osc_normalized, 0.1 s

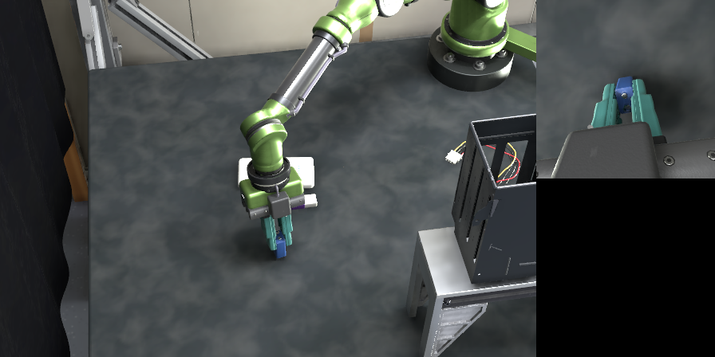R 611 -27 46, 13 21 -97, 84 -54 0, 16. Camera 1306 533 1272, -49 -41 -77, -61 79 -3

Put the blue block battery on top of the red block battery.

[-0.005, -0.005, 0.106, 0.000, 0.000, 0.000, 0.99]
